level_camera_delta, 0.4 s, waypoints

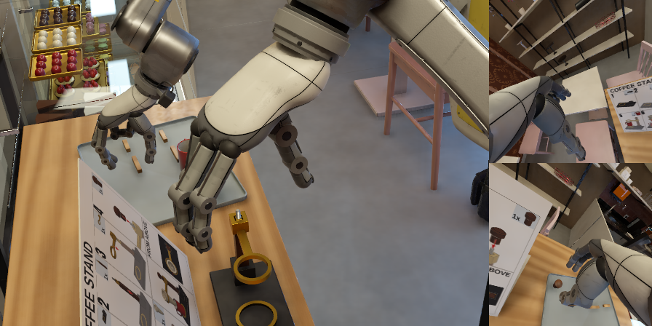R -259 717 1038, 2 100 0, -100 2 3, 52, tips 13 17 134, 25 85 135, 7 85 135, -11 43 71. L -25 393 497, 0 100 0, 83 0 56, 104, tips 9 10 133, 25 -112 135, 7 -113 135, -11 -113 131. Base. Camera 899, -4 58 81, 100 7 0

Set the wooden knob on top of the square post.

R457612531499468503501t500500500i500500500r500500500 B500500500
